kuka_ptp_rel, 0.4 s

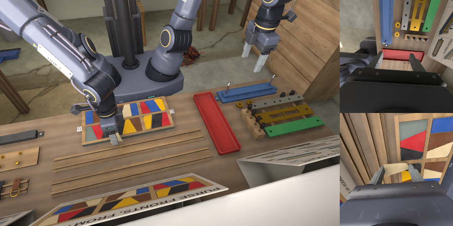R joints -1 29 22 115 -37 52 -42, 391 -116 46, 0 0 -100, -100 0 0, 68. L joints 17 -4 1 96 -19 82 -105, 339 391 232, 0 0 -100, 100 0 0, 75. Torso joints 380. Camera 847 -46 674, -61 18 -77, 26 97 2

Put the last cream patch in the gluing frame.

R: PTP_REL {A1 8.07, A2 -8.39, A3 -1.04, A4 7.37, A5 1.53, A6 -3.16, A7 -8.64}
R: GRIP(64.5)
L: PTP_REL {A1 -0.01, A2 0.05, A3 0.01, A4 -0.03, A5 -0.01, A6 0.00, A7 0.02}
